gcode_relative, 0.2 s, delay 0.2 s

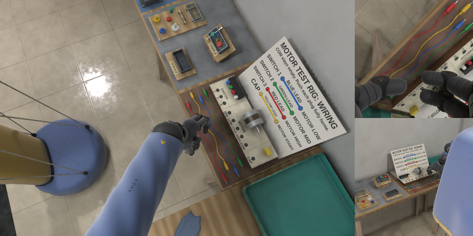R 822 -387 146, 49 0 -87, 64 68 36, 19, tips 0 -22 158, 15 20 160, -15 20 160. Base. Camera 654 -548 1081, 11 27 -96, 92 -39 0

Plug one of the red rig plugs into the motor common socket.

G91 G1 X8.9 Y-45.1 Z-22.2 A3.2 B4.0 C-7.2 S19.7
M100 (base) 0.1 0.2 0.0
